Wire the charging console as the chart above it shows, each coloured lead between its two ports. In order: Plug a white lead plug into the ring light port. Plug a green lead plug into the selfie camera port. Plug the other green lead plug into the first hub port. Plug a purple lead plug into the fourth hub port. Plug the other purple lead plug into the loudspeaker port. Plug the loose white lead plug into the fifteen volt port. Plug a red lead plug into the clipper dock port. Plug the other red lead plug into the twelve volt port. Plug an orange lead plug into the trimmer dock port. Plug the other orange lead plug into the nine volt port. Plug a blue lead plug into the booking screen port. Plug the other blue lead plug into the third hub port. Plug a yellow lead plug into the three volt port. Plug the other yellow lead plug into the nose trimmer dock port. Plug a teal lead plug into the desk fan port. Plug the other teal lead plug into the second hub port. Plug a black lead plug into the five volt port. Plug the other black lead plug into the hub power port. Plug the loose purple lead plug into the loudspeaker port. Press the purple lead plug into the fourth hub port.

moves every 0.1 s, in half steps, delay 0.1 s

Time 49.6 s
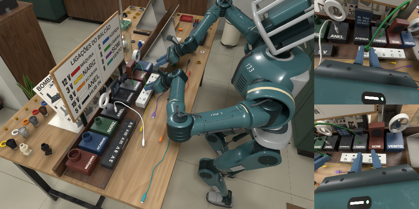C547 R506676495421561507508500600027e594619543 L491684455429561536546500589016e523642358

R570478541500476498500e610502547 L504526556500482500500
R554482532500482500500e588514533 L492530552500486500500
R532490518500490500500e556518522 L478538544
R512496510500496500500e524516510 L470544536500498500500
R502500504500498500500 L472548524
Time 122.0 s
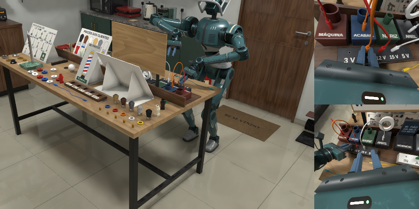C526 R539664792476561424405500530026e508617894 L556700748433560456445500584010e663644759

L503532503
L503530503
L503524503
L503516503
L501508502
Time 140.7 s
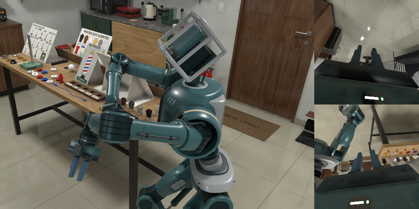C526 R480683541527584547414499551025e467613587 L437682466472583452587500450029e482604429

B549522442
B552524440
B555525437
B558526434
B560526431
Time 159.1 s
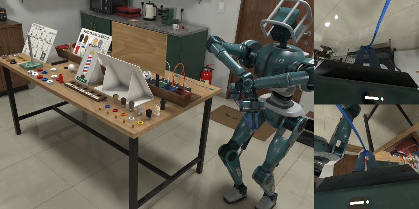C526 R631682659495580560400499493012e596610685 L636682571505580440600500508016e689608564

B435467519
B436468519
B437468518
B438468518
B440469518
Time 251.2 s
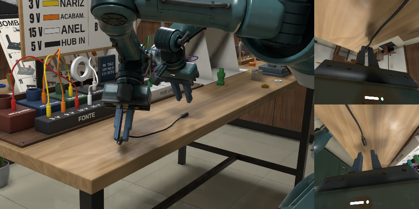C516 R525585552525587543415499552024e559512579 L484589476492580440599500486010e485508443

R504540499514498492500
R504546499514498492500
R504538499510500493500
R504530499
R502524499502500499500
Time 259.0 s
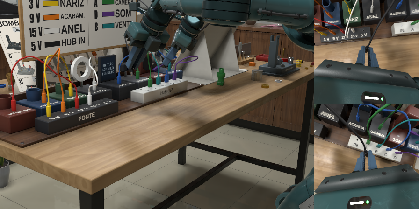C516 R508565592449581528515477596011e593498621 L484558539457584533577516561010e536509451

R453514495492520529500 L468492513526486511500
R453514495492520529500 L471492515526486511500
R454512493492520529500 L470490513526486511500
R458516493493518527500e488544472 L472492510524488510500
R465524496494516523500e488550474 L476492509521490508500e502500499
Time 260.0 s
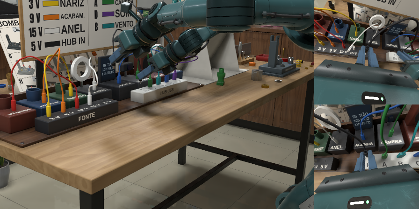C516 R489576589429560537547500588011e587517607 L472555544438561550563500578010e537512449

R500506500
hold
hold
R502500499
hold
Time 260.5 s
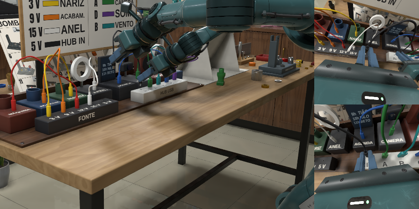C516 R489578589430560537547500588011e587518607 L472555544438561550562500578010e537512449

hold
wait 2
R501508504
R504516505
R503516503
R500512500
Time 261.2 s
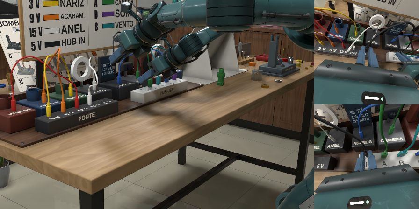C516 R489580590430560537547500588011e587519608 L472555544438561549563500578010e537512449

R500512500
R502514499e500514500
R502516499e503520503
R502522499e502526501
R504528499
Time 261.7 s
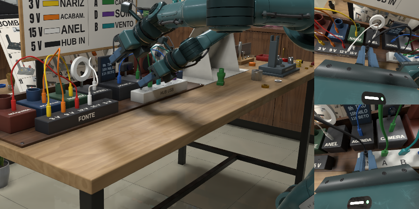C516 R489582590429559538547500589011e587522608 L473555544438561549563500578010e537512449

R504532499
R504526499
hold
R502518499
R502510501
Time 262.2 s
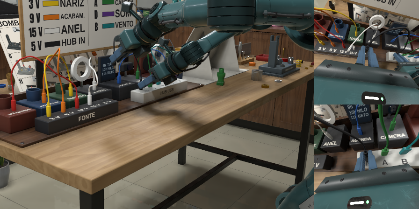C516 R489584590428558538547500588011e587524607 L473554544438561550562500578010e537512449

R501502502
R501498502
R501496502
hold
hold
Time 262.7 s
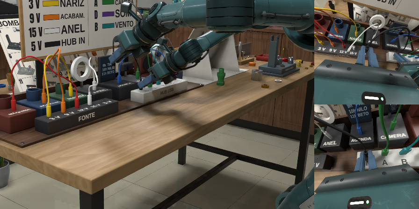C516 R489584590429560537546500589011e587523608 L472555544438561549563500578010e537512449

R501496502500500500515
hold
hold
hold
R510488493 L498504501
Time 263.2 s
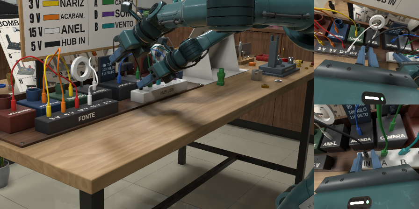C516 R489583590429560537546500589026e588523608 L472555544438561549563500578010e537512449

R527468484 L496508501
R540456480 L490520507
R544456479 L480540516
R539458478500500500500 L473558522
R534460480500498500500 L469570522
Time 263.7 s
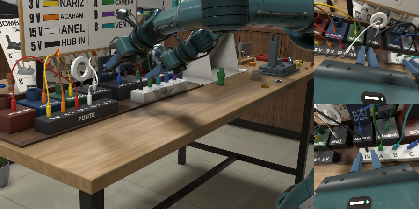C516 R498574586429560537546500589026e588516614 L469561546438561549563500578010e535512452

R530458481500494500500 L471568521
R522456483500490500500 L476560517
R513460488500488500500 L484544511
R508474491500490500500 L491526505e490504515
R505486494 L497514503502500499500
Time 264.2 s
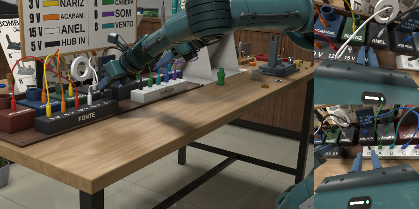C516 R504563581426560531539500592026e591507619 L463577551438561549563500578010e529516461

R501492498500498500500e502486499
R500496500e502488499 L500504500
Re499496498
R500500500
hold
hold
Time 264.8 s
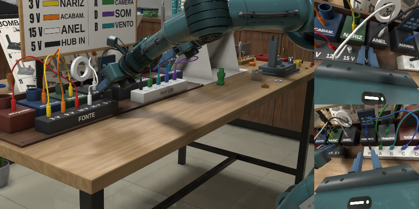C516 R505561581426560530538500593026e591504620 L462578551438561550563499578010e529516462

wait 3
L502500501
hold
L500500500
hold
hold
L500508500
L500514500
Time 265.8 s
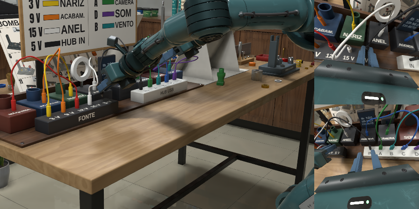C516 R505561581426560530538500593026e591504620 L463578551438561550563499578010e529516462

L500516500
L500514500
L500512500
L502512499
L502518499
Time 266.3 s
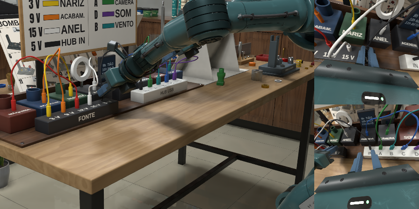C516 R505561581426560530538500593026e591504620 L462581551438560550563499578010e528518463

L501524498
L503530497
L503534497
L503528497
hold
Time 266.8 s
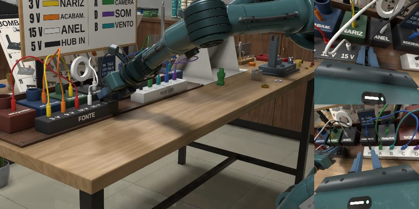C516 R505561581426560530538500593026e591504620 L463583551437558551563500578010e528520463

L501518498
L502510499
L500504500
L500498500
L500496500
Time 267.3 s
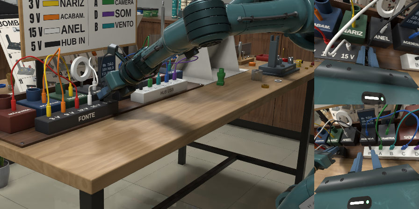C516 R505561581426560530538500593026e591504620 L462583551438560550563499578010e528520463

hold
hold
L500496500500500500516
hold
L502500499
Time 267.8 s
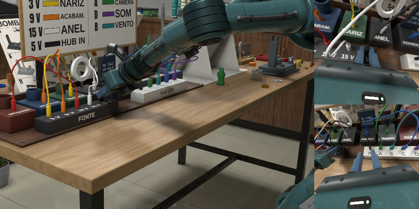C516 R505561581426560530538500593026e591504620 L462583551438561550563499578020e528519463

hold
L510490491
L527470478
L540454467
R501498498 L548450463501500502500
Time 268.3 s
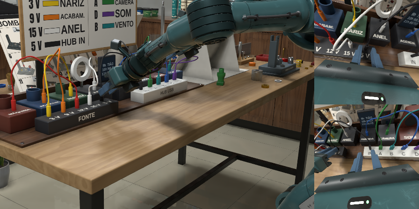C516 R505561581426560530538500593026e591504620 L466578548438561550562499578026e530518459

R507492494501500504500 L549444461501500504500
R516484489504500507500 L549438461504500505500
R523478485505500509500 L544432464507500508500
R526474482505500511500 L537432470507500510500
R522478483503500512500 L529444479507500508500
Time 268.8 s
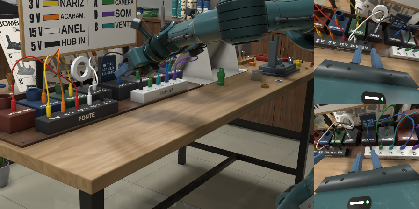C516 R508558578423555531537500593026e592502620 L479562538435555552562500578026e543516443

R515484487502500508500 L519462488506500507500
R508490493503500503500 L511478495
R505494496 L505488496501502502500
R503498497501500502500 L501496498501502502500
hold
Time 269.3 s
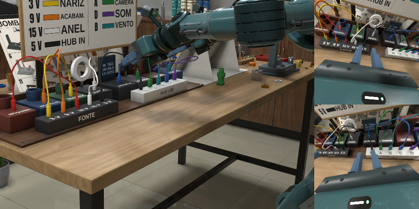C516 R512554576420550532537500593026e592500619 L483554535433551554563501578026e549516438

hold
L500500500
hold
R506502505502494493505
R514504513506482484500
R520502519508474479500
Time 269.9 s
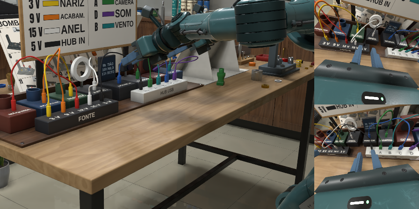C516 R513554576420552530534497594030e592500620 L483554535433550554563501578026e550516437

R523502522508472477500
R525504520508474477500
R525504520510474476500
R525504520510472476500
R525506522509472474500
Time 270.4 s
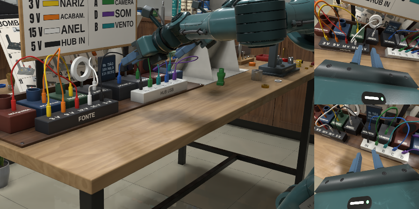C516 R519555582427567516507485599031e599494631 L483554535433550554563501578026e550516437

R525504522509474474500e525476522
R525504520510474476500e525478520
R525504520508472477500e523486520
R525504522507472475500
R526502524510472476500
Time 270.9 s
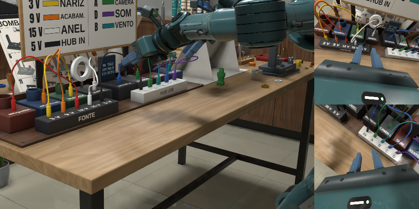C516 R526557588441581505478478595031e606489637 L483554535433550554563501578026e550517437

R527502521510472476500
R528504523510472476500
R526504524510472476500
R526504524509474474500
R528504523509474474500
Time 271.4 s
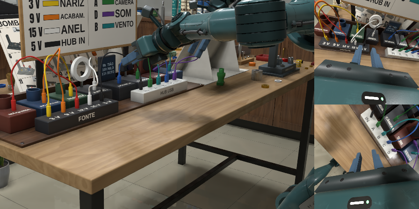C516 R533557594460592500450478584031e610489642 L483554535433550554563501578026e550517437

R528502523510472476500
R526502526510472476500
R526502526510472476500
R528502525510472476500
R528500525510474476500
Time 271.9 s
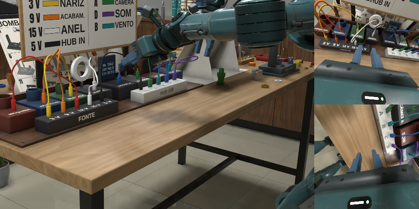C516 R541558601482598501426486565031e611490643 L483554535433550554563501578026e550517437

R528500525510474476500
R526502526510472476500
R522502527511472480500
R517500530513470486500
R511500532514468492500
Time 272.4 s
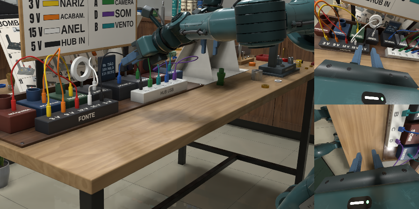C516 R548558608501600508410497543031e610491643 L483554535433550554563501578026e550517437

R508502533514468498500
R503502532513468500500
R501502533513466502500
R501502533515466502500
R503500532515466502500
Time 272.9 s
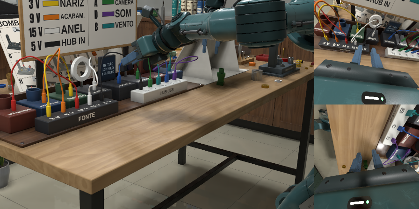C516 R549559617497598521401494512031e612490645 L483554535433550554563501578026e550517437

R501500533515466502500e515490510
R501502533515466502500e517488509
R501502533513466500500
R501502531513466500500
R501502531515466502500
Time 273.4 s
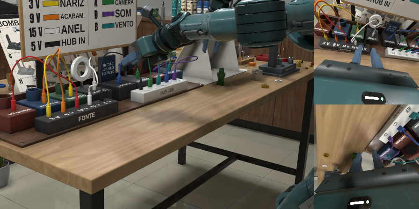C516 R549559626487594531402494479031e616488648 L483554535433550554563501578026e550517437

R503502530515466502500
R503500532513466502500
R501500533513466502500
R499500532513466502500
R495502533513466502500
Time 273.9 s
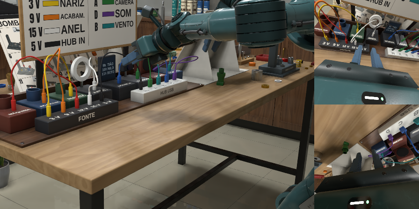C516 R550559635474589537415497448031e623488653 L483554535433550554563501578026e550517437

R490504536514466504500
R482506539511466509500
R475508543509466510500
R472508546509466510500e528514519
R469508544508466512500e528514519
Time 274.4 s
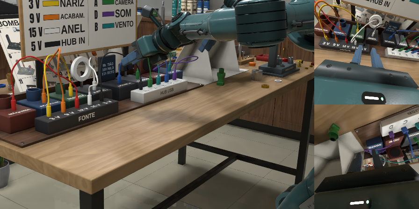C516 R545561645456583535436499423031e631490658 L483554535433550554563501578026e550517437

R477506534507474510500
R490504515504488505500
R497500503
hold
R500500500500500500500
hold
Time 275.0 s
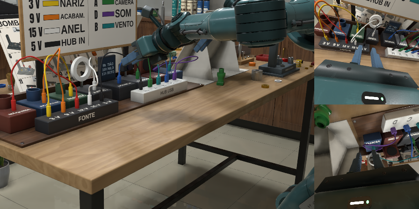C516 R541562651447579531448499414031e635492661 L483554535433550554563501578026e550516437

R494502508501492502500
R482506524504480507500
R478508531505476509500
R484506523504482507500
R491502513503490503500
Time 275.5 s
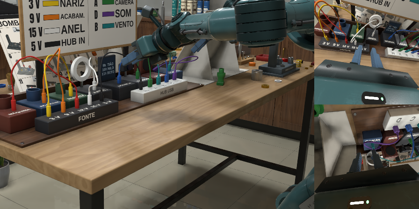C516 R537563656440576525460499408031e637495663 L483554535433550554563501578026e550516437

R498500507501494502500
R499500502
hold
hold
hold
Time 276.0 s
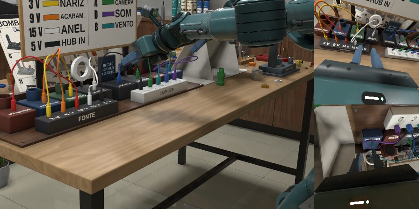C516 R537563657438575523464499407031e639496663 L483554535433550554563501578026e550516437

hold
R489514505
R480528510502500499500
R476534509
R476532509
R478532509
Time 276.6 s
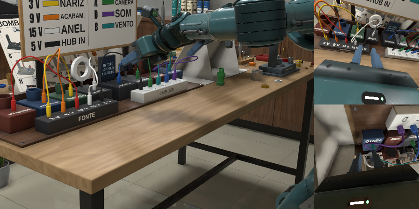C516 R533568658438575524464500407031e635499663 L483554535433550554563501578026e550516437

R479532506
R483524507
R489516505
R494508502
R498502501
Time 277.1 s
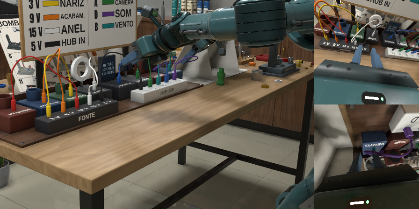C516 R528575660438575524464500407031e629504661 L483554535433550554563501578026e550516437

hold
R500500500500500500469
hold
hold
hold
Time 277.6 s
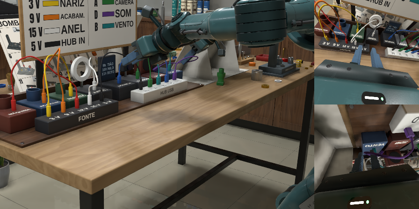C516 R528576660438575524464500407016e629504661 L483554535433550554563501578026e550516437

hold
hold
hold
hold
R523494493500502500500
R546488486499504498500
